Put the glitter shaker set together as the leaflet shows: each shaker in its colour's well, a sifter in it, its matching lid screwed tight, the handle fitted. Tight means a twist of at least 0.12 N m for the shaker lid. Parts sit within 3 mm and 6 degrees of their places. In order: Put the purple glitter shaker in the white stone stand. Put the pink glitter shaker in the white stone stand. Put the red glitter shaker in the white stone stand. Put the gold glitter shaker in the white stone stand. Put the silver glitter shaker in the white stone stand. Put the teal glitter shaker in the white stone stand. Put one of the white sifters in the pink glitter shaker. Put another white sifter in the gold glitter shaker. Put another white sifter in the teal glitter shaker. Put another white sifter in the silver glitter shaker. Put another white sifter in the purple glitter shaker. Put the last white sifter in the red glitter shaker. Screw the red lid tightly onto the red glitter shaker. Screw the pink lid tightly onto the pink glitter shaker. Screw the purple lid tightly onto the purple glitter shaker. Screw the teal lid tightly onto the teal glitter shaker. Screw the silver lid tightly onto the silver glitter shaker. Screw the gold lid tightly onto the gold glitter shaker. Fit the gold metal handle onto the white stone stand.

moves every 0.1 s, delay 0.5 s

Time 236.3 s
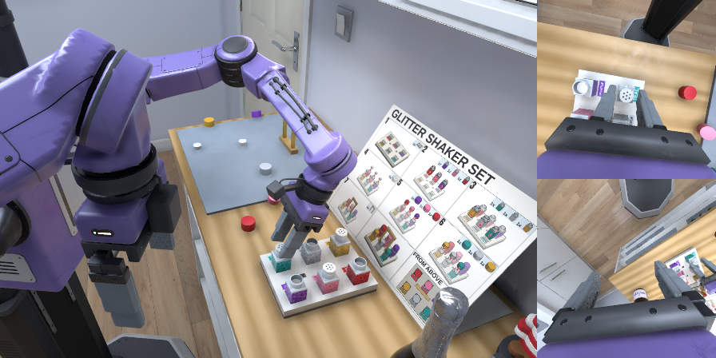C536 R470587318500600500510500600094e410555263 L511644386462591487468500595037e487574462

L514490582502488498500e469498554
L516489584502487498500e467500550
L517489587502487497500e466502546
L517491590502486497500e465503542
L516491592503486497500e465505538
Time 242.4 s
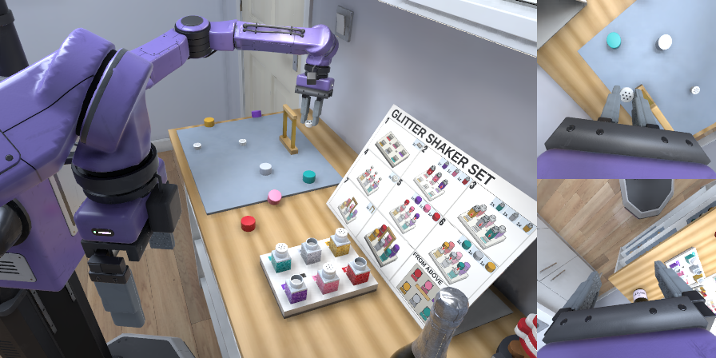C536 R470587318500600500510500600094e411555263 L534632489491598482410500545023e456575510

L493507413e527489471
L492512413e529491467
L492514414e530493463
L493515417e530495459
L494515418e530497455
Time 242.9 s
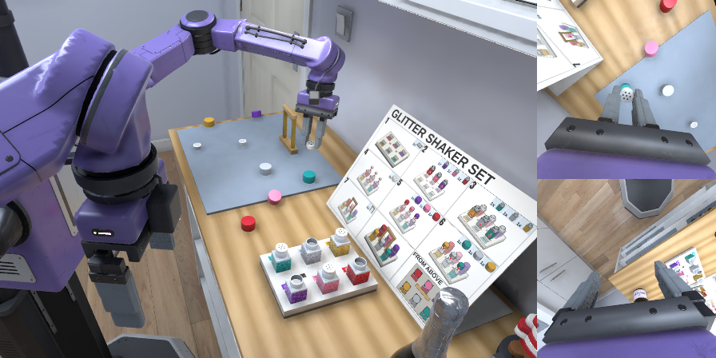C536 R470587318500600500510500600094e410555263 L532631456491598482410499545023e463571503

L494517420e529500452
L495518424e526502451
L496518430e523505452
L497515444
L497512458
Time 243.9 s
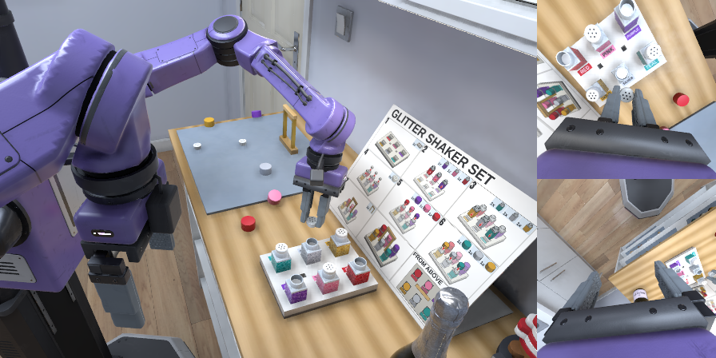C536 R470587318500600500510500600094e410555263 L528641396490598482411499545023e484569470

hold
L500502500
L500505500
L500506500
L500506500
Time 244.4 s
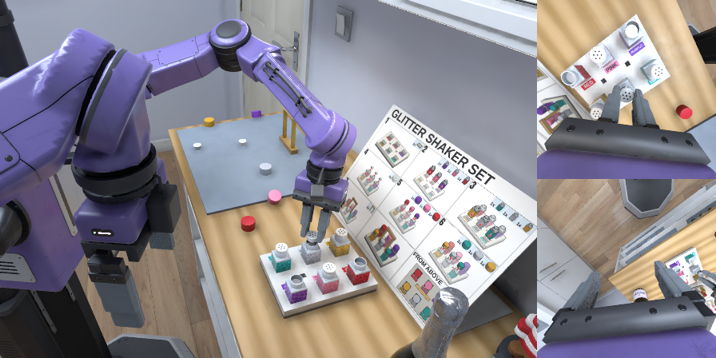C536 R470587318500600500510500600094e410555263 L527643391490598482410500545023e484569468

L501505500
L501506501
L501506501
L500506501
hold
hold
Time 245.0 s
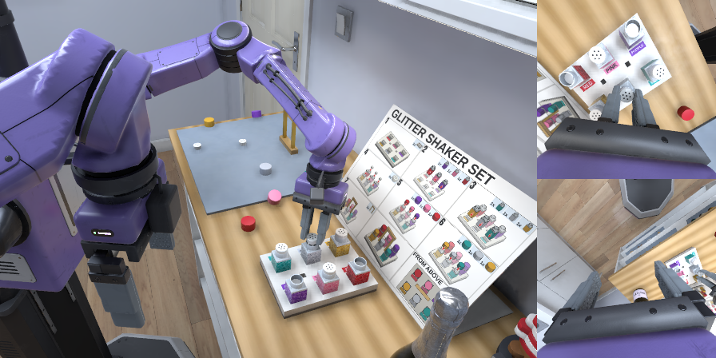C536 R470587318500600500510500600094e410555263 L528645391490598481410500545023e485570467

L500501500
hold
hold
L500501500500500500514
hold
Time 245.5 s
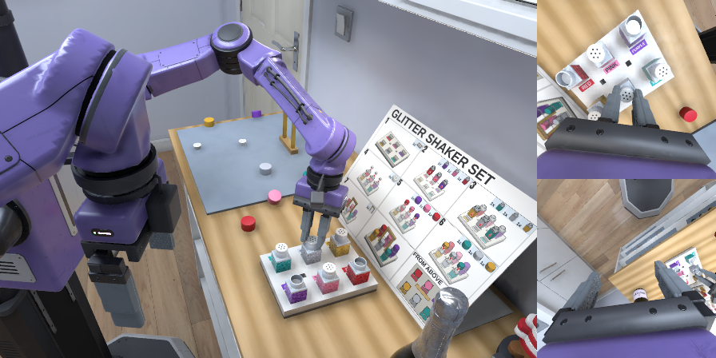C536 R470587318500600500510500600094e410555263 L528646391490598482410500545023e485570467

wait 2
L500495501
L500486502
L497480511500500500507e494491512
L491478525501500500500e488489526
L483482544502500499500e481489542
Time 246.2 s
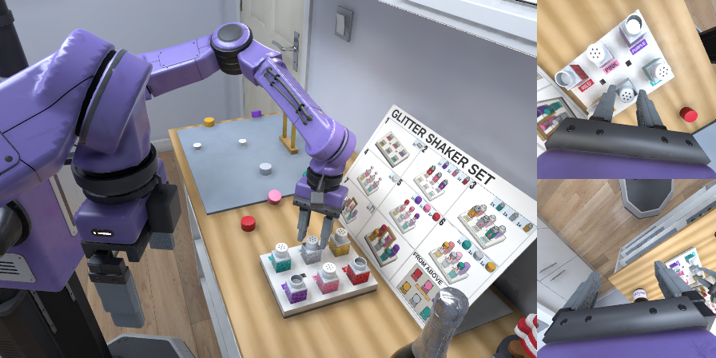C536 R470587318500600500510500600094e410555263 L528647391490598482410500545037e485571467

L475487562503500499500e472490556
L471492573503500499500e464494564
L470494578503500499500e458498565
L471497581504500499500e454506563
L473498583504500499500e448511561
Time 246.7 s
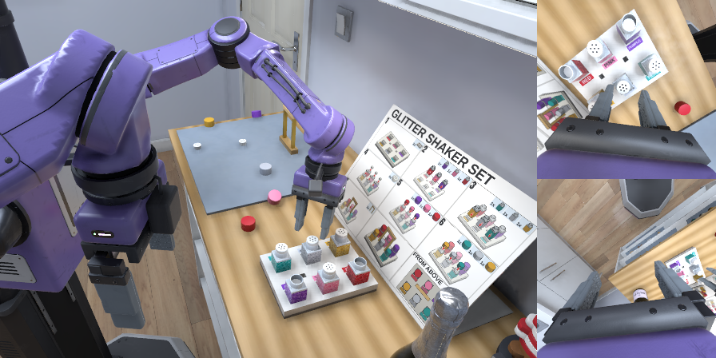C536 R470587318500600500510500600094e410555263 L526640397491598482410500544044e482567474

L474501585505500499500e444519558
L474503586505500499500e440526553
L472505586505500499500e436536548
L470506586505500499500
L469508585505500499500
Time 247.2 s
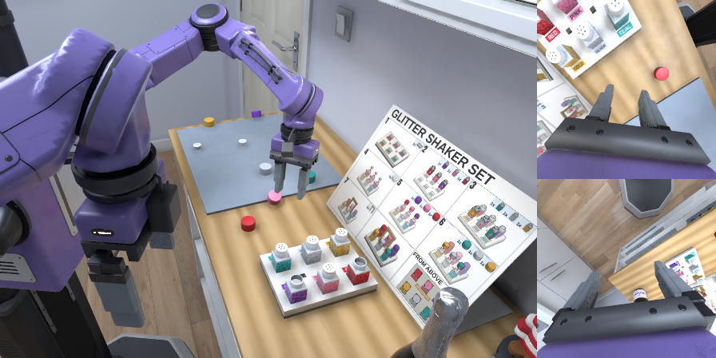C536 R470587318500600500510500600094e410555263 L515638428494599486410501544044e466567499

L469509582505500499500
L469512580505500499500
L470514578505500499500
L471518579505500499500
L472522579505500499500
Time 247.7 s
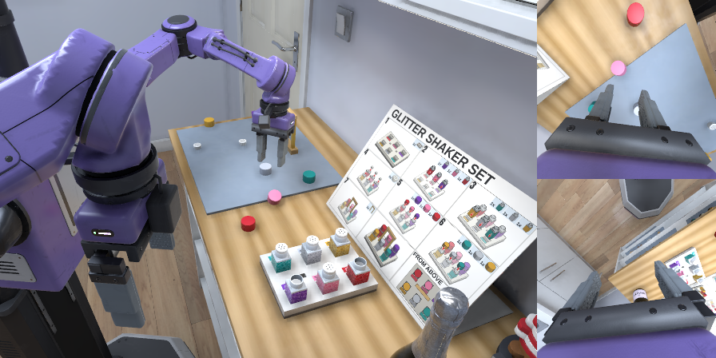C536 R470587318500600500510500600094e410555263 L504639461496600491410501544044e440581519

L473525577
L474526573504500500500
L477525561503500500500e469528487
L483523546503500500500e478524488
L489517529
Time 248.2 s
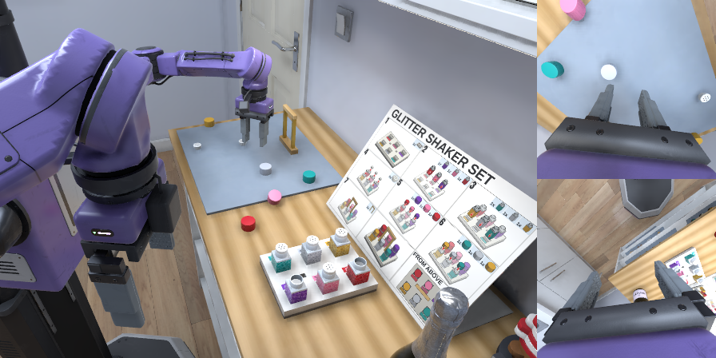C536 R470587318500600500510500600094e410555263 L493645492499600496410501544044e414603521

L494511516
hold
hold
hold
L500500500
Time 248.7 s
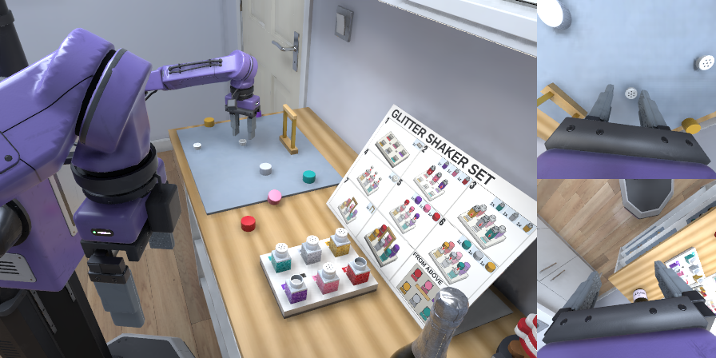C536 R470587318500600500510500600094e410555263 L485654515500600499410501544044e402614517

L500501500
L500506499
L499512499
L499516499
L500516500
L500512501
hold
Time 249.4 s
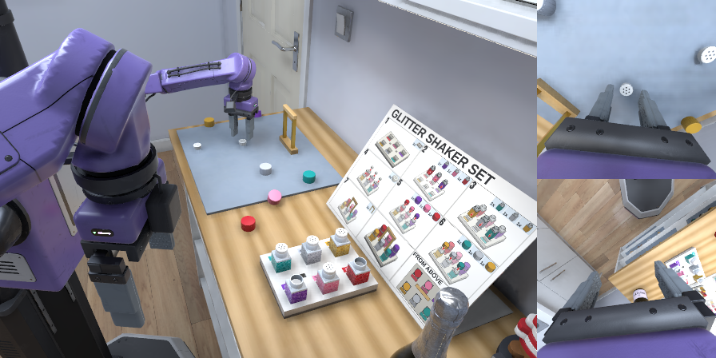C536 R470587318500600500510500600094e410555263 L485655517500600500410500544044e401615516

hold
L500500500500500500460
L500500500500500500460
L500500500500500500470
L500500500
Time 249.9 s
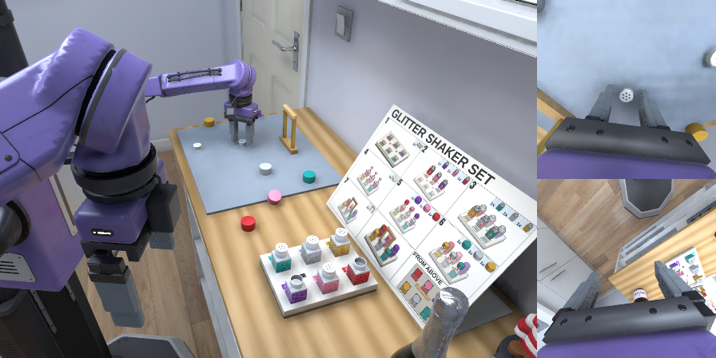C536 R470587318500600500510500600094e410555263 L485661517500600500410500544044e401616515

hold
hold
L501492495500501500500
L503484487500503500500e504496503
L507478470500506500500
L511475453500509500500
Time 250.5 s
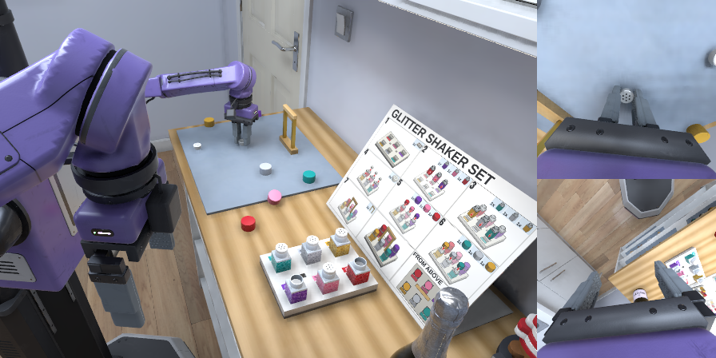C536 R470587318500600500510500600094e410555263 L485661517500600500410500544023e401616515

L516475436500512500500
L518476425500514500500e537470514
L519477419500515500500e548464513
L519478417499516500500
L519479416499517500500
L519481415499518500500
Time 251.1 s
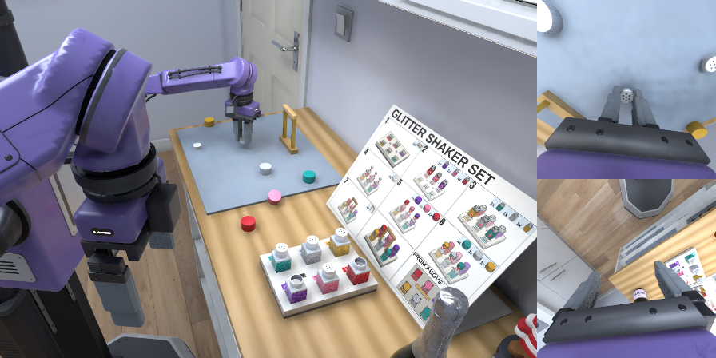C536 R470587318500600500510500600094e410555263 L487655507500600500413500550023e405611518

L519484414499518500500
L519488414499519500500
L519490414498519499500e574434459
L519491413498519499500e571446450
L519491411498519499500e568458441
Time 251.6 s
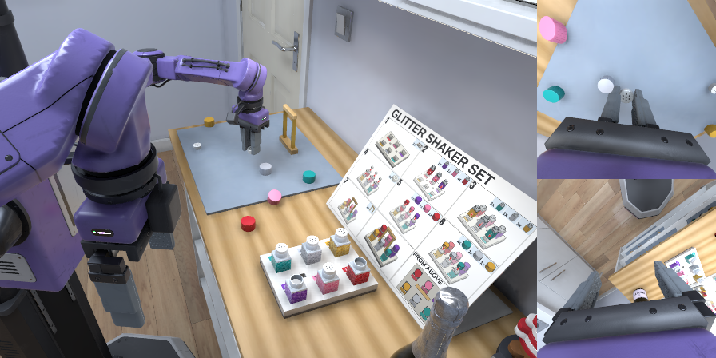C536 R470587318500600500510500600094e411555263 L494646476500600501426499567023e428592522

L518491408498519500500e564468435
L519492407498520500500e559477429
L520493407498520500500e552485425
L521496409499519499500e546494424
L520498411499518499500e539501424
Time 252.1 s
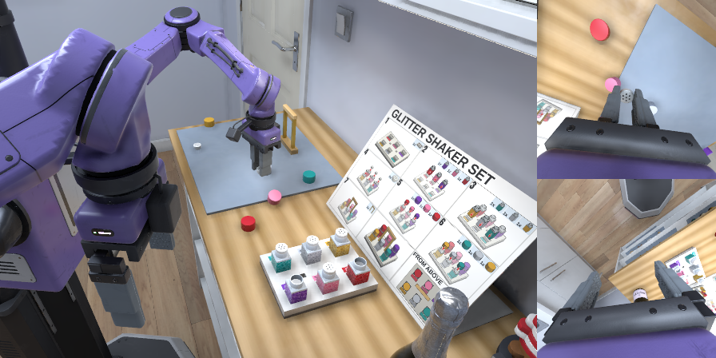C536 R470587318500600500510500600094e411555263 L502641442500600502445499583023e457566506

L519502413498517499500e533508424
L518505414498517499500e526513424
L516507418498515499500e520517426
L514508425499513499500e513519431
L511509441499510499500
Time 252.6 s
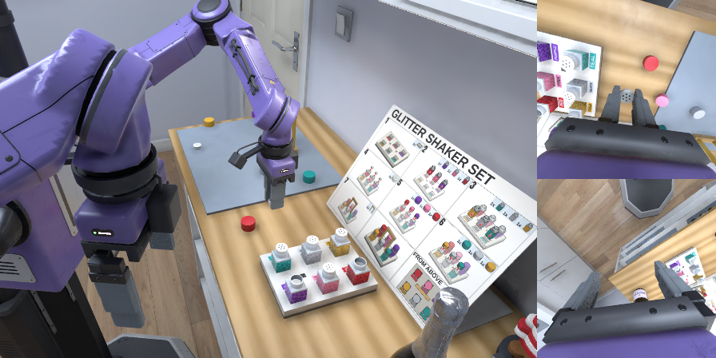C536 R470587318500600500510500600094e410555263 L509638407499600502468498595023e478560477

L508510458499507499500
L505507477
L503504490
L502501497499501499500
hold
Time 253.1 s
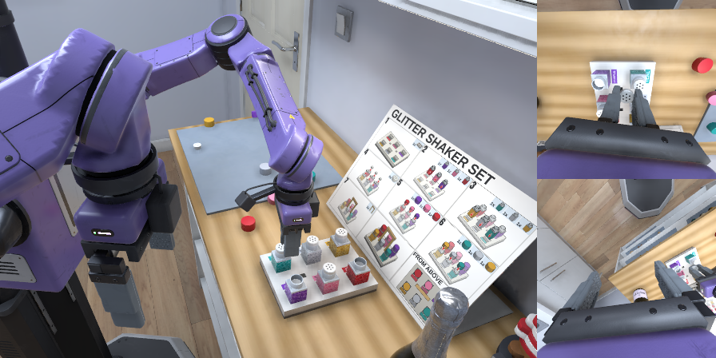C536 R470587318500600500510500600094e410555263 L515641375499600501489499599023e486566448

hold
hold
L500502500
L500504501
L501505501
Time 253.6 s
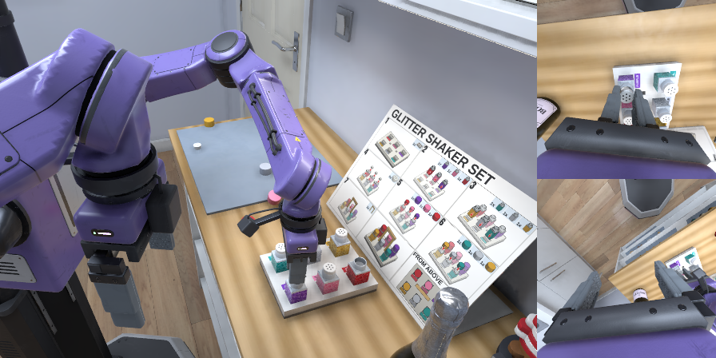C536 R470587318500600500510500600094e410555263 L517643367500600500494500600023e486568443

L501505501
L501506501
L500506501
L500506500
L500506500
hold
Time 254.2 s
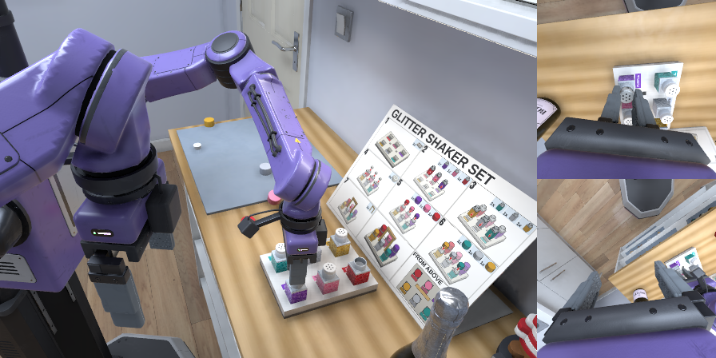C536 R470587318500600500510500600094e410555263 L517644367500600500494500600023e486569443

hold
hold
L500501500500500500515
hold
hold
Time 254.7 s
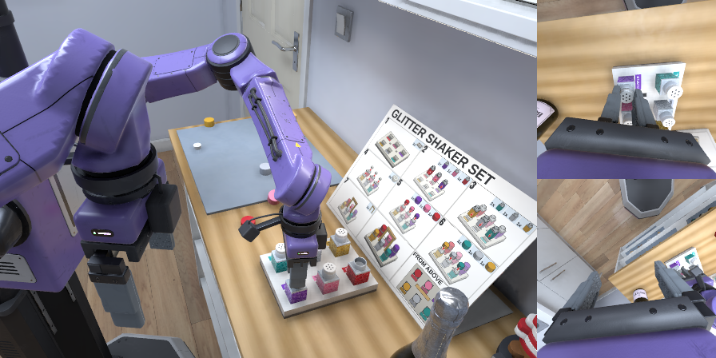C536 R470587318500600500510500600094e410555263 L517647367500600500494500600023e486570442

hold
L500498500
L500489502500501500500
L500479507500503499506e499492510
L500475522500506499500e498488526
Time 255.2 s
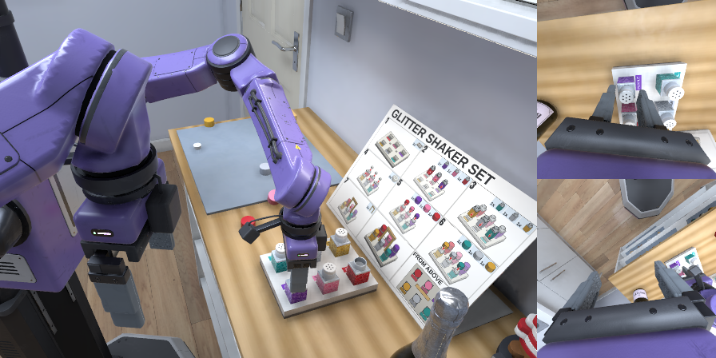C536 R470587318500600500510500600094e410555263 L517647367500600500494500600038e487570442

L500478541500510499500e498490543
L501485561500515498500e495492561
L501492576500520498500e490497574
L498500586500524498500e484504583
L495506591500526498500e476511587
L490511591500527498500e468518587
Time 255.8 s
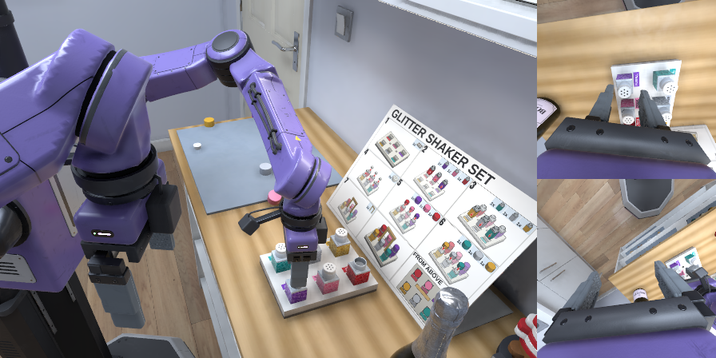C536 R470587318500600500510500600094e410555263 L517641370501600500497500600044e486567448

L486514590500528498500e460524584
L479514589500530497500e450527580
L474514589499531497500e438529577
L470513586499532498500e428532572
L467513583499532498500
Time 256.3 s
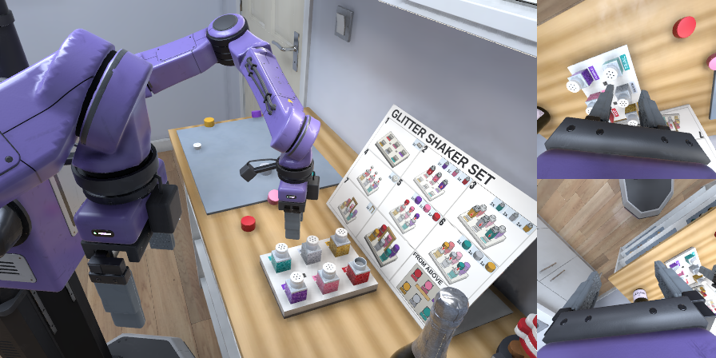C536 R470587318500600500510500600094e410555263 L517639400505600498526500597044e480568480

L466511580499532498500
L464508579499532498500
L460507577498532498500
L454506575498533499500
L449508573498532499500
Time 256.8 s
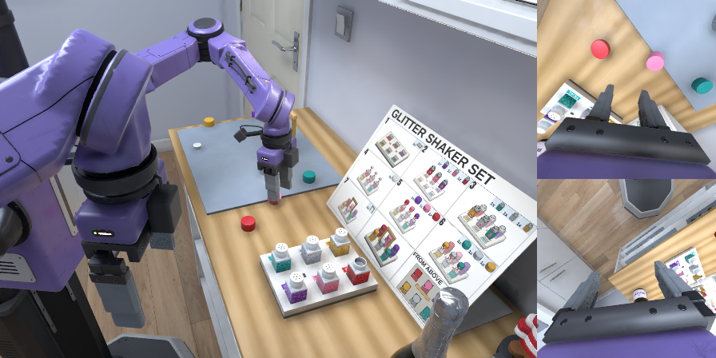C536 R470587318500600500510500600094e410555263 L509645435507600494562500578044e456580511

L445509571498531500500
L443509568498530500500
L440509565497529500500
L436510562497528500500
L432511560498526501500
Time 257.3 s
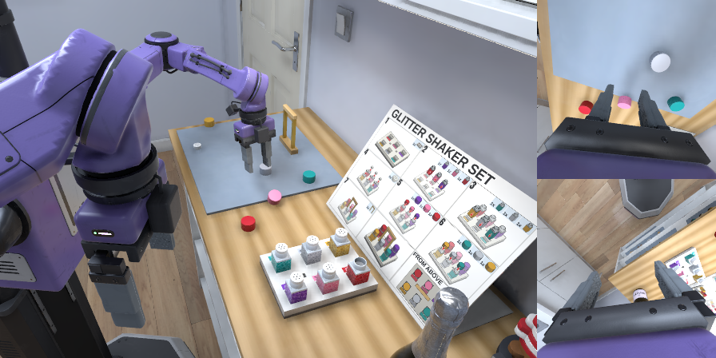C536 R470587318500600500510500600094e411555263 L494647466507599487590499544044e418594523

L432512556498523501500e440517462
L437512549499520501500e453514464
L449509539499516501500e466511471
L463506528500511501500e477506479
L478503517500507501500e488502489
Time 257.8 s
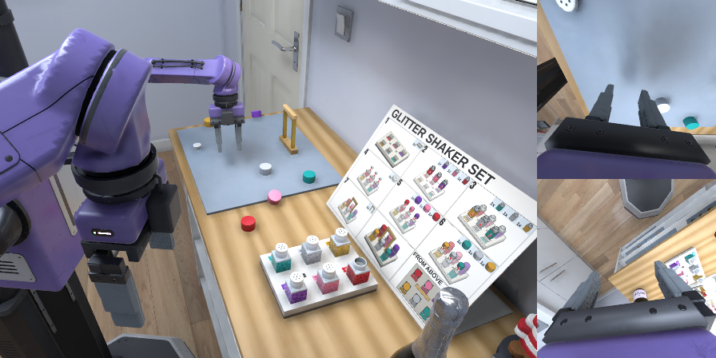C536 R470587318500600500510500600094e411555263 L471651493502598481600499506044e385605513

Le495500495
hold
hold
hold
hold
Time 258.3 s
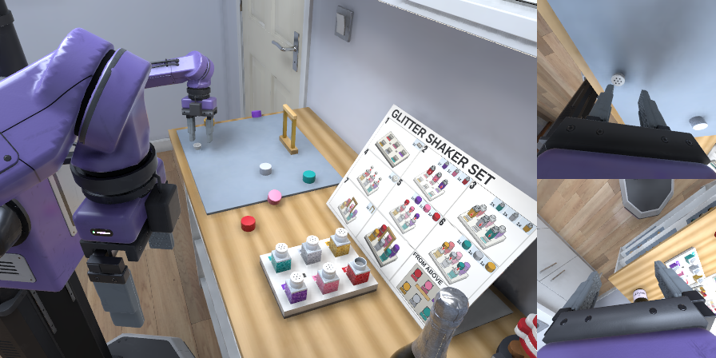C536 R470587318500600500510500600094e411555263 L450654510497598480598499482044e370609502

L499507500e499498500
L499515501e498497500
L498519501e499496500
L498518501e498497499
L499512501
L499507500
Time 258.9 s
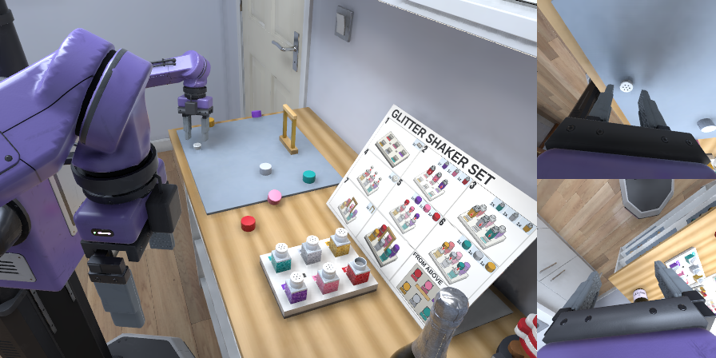C536 R470587318500600500510500600094e411555263 L448655511496598480598500480044e370609502

L500502500500500500500
L500501500500500500460
L500500500500500500460
L500500500500500500463
hold
